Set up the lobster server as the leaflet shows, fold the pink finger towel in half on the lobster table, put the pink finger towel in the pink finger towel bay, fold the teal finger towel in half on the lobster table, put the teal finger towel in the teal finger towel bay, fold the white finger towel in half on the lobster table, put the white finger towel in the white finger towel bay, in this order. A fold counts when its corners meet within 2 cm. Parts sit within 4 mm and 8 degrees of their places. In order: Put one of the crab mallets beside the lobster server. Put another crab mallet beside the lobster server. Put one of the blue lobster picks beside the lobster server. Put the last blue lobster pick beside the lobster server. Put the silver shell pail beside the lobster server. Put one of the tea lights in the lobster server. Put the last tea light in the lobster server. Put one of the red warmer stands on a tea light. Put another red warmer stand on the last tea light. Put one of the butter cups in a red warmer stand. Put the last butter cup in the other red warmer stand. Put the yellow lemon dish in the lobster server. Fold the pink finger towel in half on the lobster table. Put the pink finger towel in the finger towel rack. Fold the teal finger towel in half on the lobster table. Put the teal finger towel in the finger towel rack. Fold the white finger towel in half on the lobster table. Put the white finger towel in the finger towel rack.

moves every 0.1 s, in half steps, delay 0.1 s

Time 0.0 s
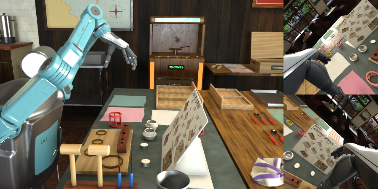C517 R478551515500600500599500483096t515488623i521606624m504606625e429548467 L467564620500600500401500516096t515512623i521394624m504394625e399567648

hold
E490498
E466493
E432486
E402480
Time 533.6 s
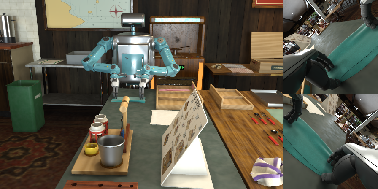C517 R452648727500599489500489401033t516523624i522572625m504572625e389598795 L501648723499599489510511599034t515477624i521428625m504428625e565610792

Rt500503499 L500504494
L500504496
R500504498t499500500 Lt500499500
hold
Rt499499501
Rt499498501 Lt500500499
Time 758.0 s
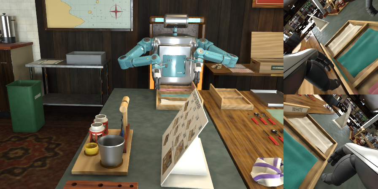C517 R532630724500600497499497400036t515521624i521573625m504572625e467593783 L605620739501600504511496599036t515479624i521428625m504428625e678586775

R509504449492500500500
R507502450492500500500
R509502447492500500500e519494483
R507502448492500498500
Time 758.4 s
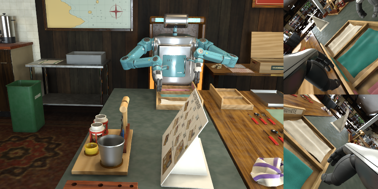C517 R533630712500600492499492400036t515521624i521573625m504572625e472593779 L605620739501600504511496599036t515479624i521428625m504428625e678586775

R509504449492500498500
R509506449492500500500
R509508451492500500500
R508516460494500500500
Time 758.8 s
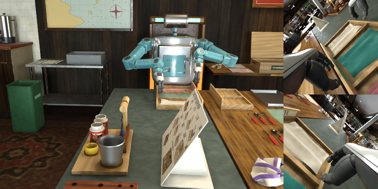C517 R535631701500599487499487401036t515521624i521573625m504572625e477593776 L605620739501600504511496599036t515479624i521428625m504428625e678586775

R504524470496500500500
R503528482
R501526488
R502520494
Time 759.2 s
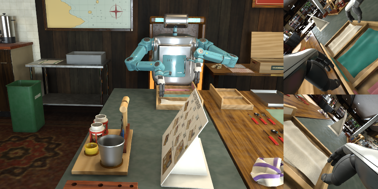C517 R536636695500599485499485401036t515521624i521573625m504572625e481595775 L605620739500600504511496599036t515479624i521428625m504428625e678586775

R502514496
R500508498
hold
hold
